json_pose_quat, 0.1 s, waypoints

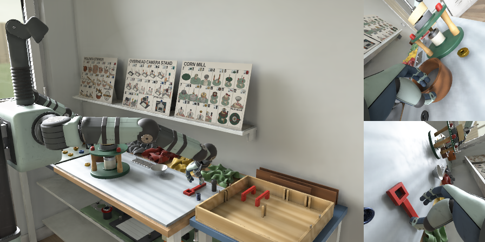R 582 -390 55, 29 1 -96, -1 100 0, 40, tips 13 13 104, 20 66 105, 5 65 105, -8 34 56. L 502 316 67, 0 -23 -97, -36 91 -21, 23, tips 13 -22 104, 20 -58 105, 5 -58 105, -8 -34 54. Base. Camera -375 -1211 657, 70 66 -25, 68 -73 -1
{"right": {"position": [0.582, -0.390, 0.055], "rotation": [0.146, -0.004, 0.989, 0.002], "gripper": 0.040, "thumb": [0.013, 0.013, 0.104], "index": [0.020, 0.066, 0.105], "middle": [0.005, 0.065, 0.105], "ring": [-0.008, 0.034, 0.056]}, "left": {"position": [0.502, 0.316, 0.067], "rotation": [0.022, 0.179, -0.977, 0.112], "gripper": 0.023, "thumb": [0.013, -0.022, 0.104], "index": [0.020, -0.058, 0.105], "middle": [0.005, -0.058, 0.105], "ring": [-0.008, -0.034, 0.054]}, "base": [0.000, 0.000, 0.000]}

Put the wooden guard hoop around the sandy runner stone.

{"right": {"rotation": [0.146, 0.000, 0.989, 0.001], "gripper": 0.041, "thumb": [0.012, 0.013, 0.104]}, "left": {"position": [0.502, 0.317, 0.062], "rotation": [0.032, 0.180, -0.977, 0.114], "gripper": 0.022, "index": [0.020, -0.057, 0.105], "middle": [0.005, -0.057, 0.104], "ring": [-0.008, -0.034, 0.055]}}
